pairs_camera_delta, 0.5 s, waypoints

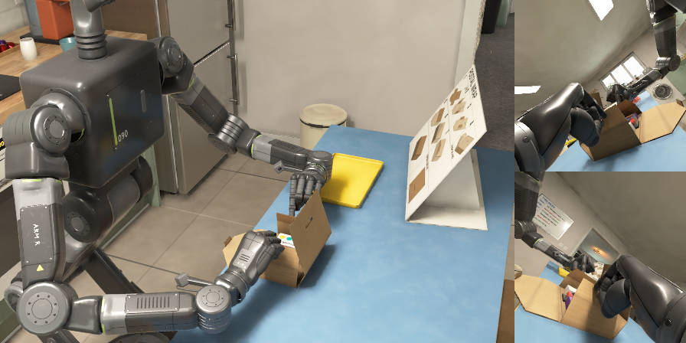R 26 163 1315, 49 4 87, 24 -97 -9, 0, tips 21 44 81, 17 48 125, 6 43 74, -10 40 66, -22 38 60. L 84 97 1420, -24 85 -48, 17 52 84, 0, tips 21 -44 80, 17 -47 124, 6 -44 74, -10 -40 66, -22 -38 59. Base. Camera 869, -3 -87 -50

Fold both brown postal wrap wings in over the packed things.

R: position x=+8 y=+2 z=+21 rotation rx=-3.4 ry=-1.1 rz=+2.0 grip=+1 thumb thumb_x=+0 thumb_y=-1 thumb_z=+0 index index_x=+0 index_y=+0 index_z=+0 middle middle_x=+0 middle_y=+0 middle_z=+0 ring ring_x=+0 ring_y=+0 ring_z=+0 little little_x=+0 little_y=+0 little_z=+0 | L: position x=-8 y=+22 z=-8 rotation rx=+4.4 ry=+0.5 rz=-0.8 thumb thumb_x=+0 thumb_y=-1 thumb_z=+0 index index_x=-1 index_y=-1 index_z=+0 middle middle_x=+0 middle_y=-1 middle_z=+1 ring ring_x=+0 ring_y=+0 ring_z=+0 little little_x=+0 little_y=+0 little_z=+0 | base forward=+0 left=+0 turn_left=+0.0
